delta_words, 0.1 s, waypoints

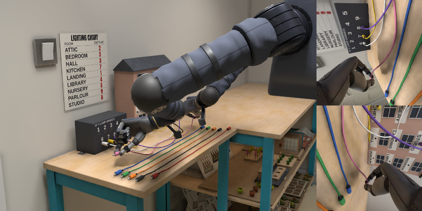R 159 369 1486, 32 57 75, -92 0 39, 1, tips 15 36 125, 16 58 126, 7 45 67, -10 42 59, -21 41 53. L -128 369 1035, -56 58 -60, 73 0 -68, 1, tips 15 -35 124, 16 -57 126, 7 -44 66, -10 -42 59, -21 -41 53. Base. Camera 1199, 0 21 98, 100 1 0

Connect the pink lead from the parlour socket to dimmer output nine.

R left 6 up 5 away 3 ccw 7 close 1t501507498i501492497m500500499r500500500l500500499 L right 2 up 5 away 14 cw 7 close 1t501493498i501507498m500500500r499500499l500500500 B500500500
